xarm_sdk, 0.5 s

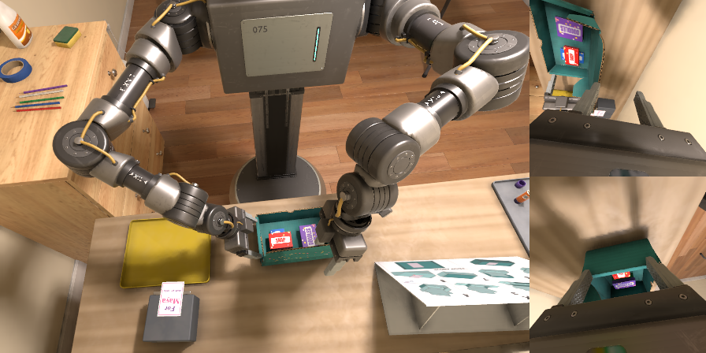R 503 -126 913, -1 48 -88, -100 -4 -1, 96. L 625 27 1121, 22 -23 -95, 98 8 21, 61. Base. Camera 793 -97 1775, -49 2 -87, 9 100 -3
right.set_servo_cartesian([503.0, -126.1, 913.5, -179.6, 28.8, -87.4])
right.set_gripper_position(740)
left.set_servo_cartesian([624.7, 27.4, 1120.9, 167.8, 14.1, 91.7])
left.set_gripper_position(474)
base.move(0.0, 0.0, 0.0)

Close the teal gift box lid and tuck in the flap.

right.set_servo_cartesian([503.2, -126.3, 906.0, -180.1, 28.0, -87.5])
right.set_gripper_position(745)
left.set_servo_cartesian([614.1, 25.8, 1106.6, 167.9, 14.1, 91.6])
base.move(0.1, 0.0, 0.0)
